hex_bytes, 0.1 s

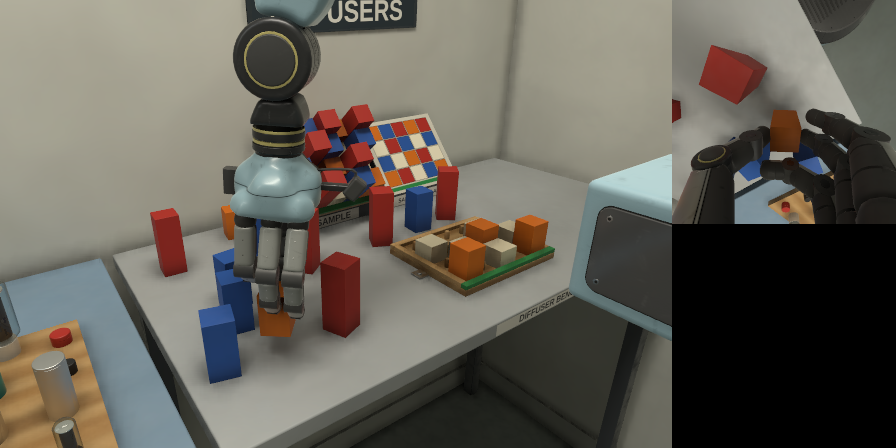R -81 323 548, -7 100 -1, -10 -2 -100, 35, tips 0 -29 177, 30 37 178, 0 29 179, -30 -17 149. Base. Camera 1286, -1 40 92, 100 2 0

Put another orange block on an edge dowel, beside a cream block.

8087EC70A80A7F9837DEF800800800800800800800800800800800800800800800
